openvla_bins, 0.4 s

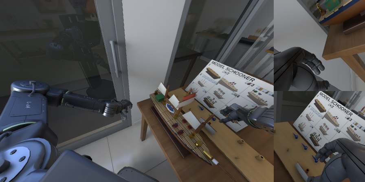R 402 122 426, -17 57 80, 70 -51 50, 40, tips 13 13 105, 20 65 105, 6 66 105, -8 34 56, -18 33 50. L -58 129 635, 9 61 79, -50 71 -49, 21, tips 13 -23 105, 19 -57 105, 5 -56 105, -8 -34 55, -18 -32 50. Base. Camera 1316, 0 -72 -69

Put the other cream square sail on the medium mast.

153 171 155 130 167 164 127 128 128 128 128 128 128 128 128 128 128 128 128 128 128 128 128 128 128 128 128 128 67 128 128 128 128 128 128 128 128 128 128 128 128 128 128 128 128 128 128
